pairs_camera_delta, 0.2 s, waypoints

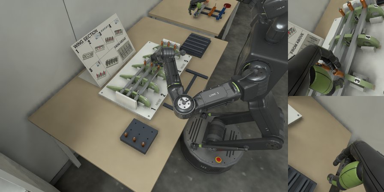R 362 -606 1373, 0 63 78, -90 -34 27, 11, tips 15 28 125, 15 65 126, 7 43 74, -10 40 66, -22 39 60. L 92 -181 1154, -5 59 81, 26 79 -55, 24, tips 15 -28 124, 24 -66 124, 6 -68 125, -10 -42 59, -22 -42 53. Base. Camera 884, 0 -62 -78

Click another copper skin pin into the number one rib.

R: position x=+0 y=+0 z=-1 grip=+1 thumb thumb_x=+0 thumb_y=+0 thumb_z=+0 index index_x=+0 index_y=+0 index_z=+0 middle middle_x=-1 middle_y=+1 middle_z=+0 ring ring_x=+0 ring_y=+0 ring_z=+0 little little_x=+1 little_y=+0 little_z=+0 | L: position x=+0 y=-2 z=-3 rotation rx=+0.0 ry=-0.6 rz=+0.4 grip=+2 thumb thumb_x=+0 thumb_y=+1 thumb_z=+0 index index_x=+0 index_y=-3 index_z=+0 middle middle_x=+1 middle_y=+0 middle_z=+0 ring ring_x=+0 ring_y=+2 ring_z=+4 little little_x=+1 little_y=+2 little_z=+5 | base forward=+0 left=+0 turn_left=+0.0
